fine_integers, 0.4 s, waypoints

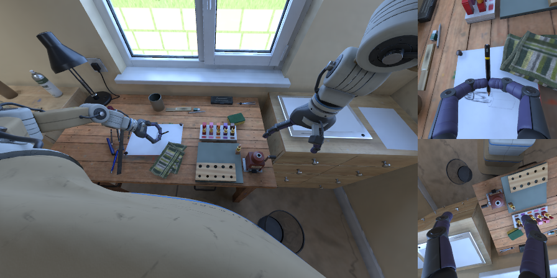R 390 -123 298, 0 0 -100, 0 100 0, 126, tips 0 -74 146, 0 74 147. L 381 424 53, 42 -47 -77, -88 -42 -22, 0, tips 0 10 129, 0 -6 130. Base. Camera 82 29 676, 50 20 -84, 37 -93 0
39023,-12331,29776,-2,-31388,26,12610,0,-7440,14611,0,7365,14673,38144,42435,5280,23266,-15914,9758,0,0,987,12948,0,-611,13044,0,0,0

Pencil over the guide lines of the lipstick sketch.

39003,-12321,29785,-3,-31402,18,12610,0,-7436,14613,0,7360,14675,38883,42655,5478,23403,-12525,12320,0,0,118,12374,0,799,12062,2,-1,2
